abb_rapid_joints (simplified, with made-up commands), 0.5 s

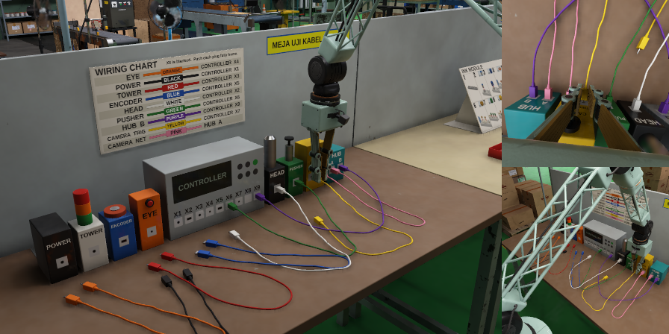R joints 94 50 100 0 27 -4, -26 -812 923, 0 -5 -100, 100 -1 0, 15. Torso joints 230. Base. Camera 1041 233 1540, -56 -74 -37, -79 61 -2
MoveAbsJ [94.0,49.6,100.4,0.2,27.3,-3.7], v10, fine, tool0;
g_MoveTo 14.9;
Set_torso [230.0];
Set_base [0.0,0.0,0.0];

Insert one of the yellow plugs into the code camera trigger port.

MoveAbsJ [93.9,50.2,98.7,0.2,28.2,-3.7], v30, fine, tool0;
g_MoveTo 0.0;
Set_base [-0.1,0.0,0.0];
